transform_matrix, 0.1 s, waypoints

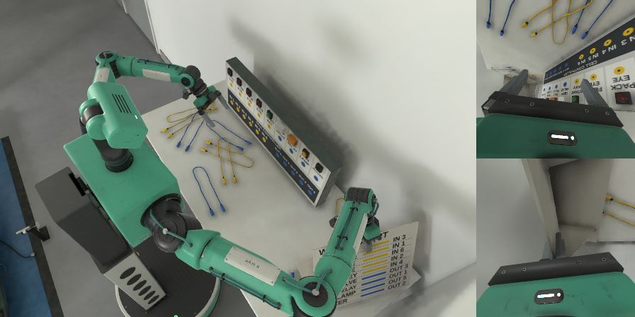R 548 -622 1063, -5 -52 -85, 37 79 -50, 3. L 534 158 1066, 22 -60 -77, 94 34 0, 110. Base. Camera -26 -627 2127, 37 43 -82, 77 -64 0
right matrix: -0.929 0.366 -0.053 0.548 0.339 0.786 -0.516 -0.622 -0.148 -0.498 -0.855 1.063; gripper: 0.003
left matrix: -0.263 0.940 0.218 0.534 0.720 0.341 -0.604 0.158 -0.642 -0.002 -0.767 1.066; gripper: 0.110
base: 0.000 0.000 0.000

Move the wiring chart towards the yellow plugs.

right matrix: -0.975 0.217 0.037 0.557 0.167 0.838 -0.520 -0.667 -0.144 -0.501 -0.853 1.063; gripper: 0.000
left matrix: -0.259 0.941 0.219 0.534 0.721 0.339 -0.605 0.158 -0.643 0.001 -0.766 1.067
base: 0.001 0.000 0.000
